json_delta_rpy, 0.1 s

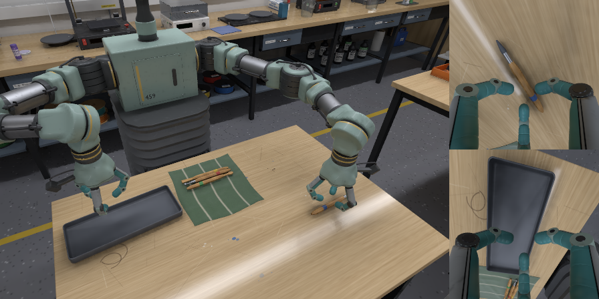R 430 -269 76, 0 1 -100, -97 26 0, 37, tips 0 -27 133, 23 13 133, -23 13 133. L 662 289 20, 0 0 -100, 100 4 0, 38, tips 0 28 132, 23 -13 133, -23 -14 132. Base. Camera 1013 -231 628, -70 37 -61, 47 88 0

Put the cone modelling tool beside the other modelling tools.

{"left": {"position": {"x": 0.3, "y": -0.1, "z": -1.2}}}
